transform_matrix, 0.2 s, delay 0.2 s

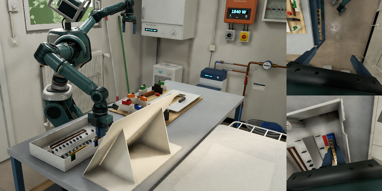R 213 -656 27, 0 0 -100, 75 -67 0, 13. L 446 344 392, 0 0 -100, -57 82 0, 110. Base. Camera 210 -1740 624, 16 93 -34, 99 -16 4
right matrix: 0.666 0.746 0.003 0.213 0.746 -0.666 -0.002 -0.656 0.000 0.004 -1.000 0.027; gripper: 0.013
left matrix: -0.819 -0.574 0.000 0.446 -0.574 0.819 -0.004 0.344 0.003 -0.004 -1.000 0.392; gripper: 0.110
base: 0.000 0.000 0.000

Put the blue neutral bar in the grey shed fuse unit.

right matrix: 0.666 0.746 0.002 0.213 0.746 -0.666 -0.002 -0.656 0.000 0.003 -1.000 0.015; gripper: 0.007
left matrix: -0.819 -0.574 -0.001 0.447 -0.574 0.819 -0.004 0.343 0.002 -0.003 -1.000 0.392
